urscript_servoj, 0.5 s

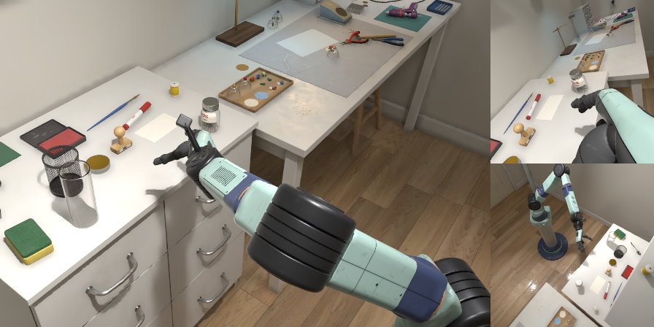R joints 83 -51 115 104 111 -6 13, 520 419 943, 56 63 -53, 74 -67 0, 96, tips 15 -12 123, 23 105 125, 6 106 125, -10 40 66, -21 39 60. Camera -394 440 1662, 75 -15 -64, -16 -99 5
servoj([1.4559, -0.8828, 2.0127, 1.8147, 1.9337, -0.0962, 0.2337])
rq_move(0)
set_thumb([0.015, -0.012, 0.123])
set_index([0.023, 0.105, 0.125])
set_middle([0.006, 0.106, 0.125])
set_ring([-0.010, 0.040, 0.066])
set_little([-0.021, 0.039, 0.060])

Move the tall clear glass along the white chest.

servoj([1.2973, -0.8512, 2.1187, 1.7710, 2.0357, -0.3427, 0.2312])
rq_move(1)
set_thumb([0.015, -0.013, 0.122])
set_index([0.023, 0.106, 0.124])
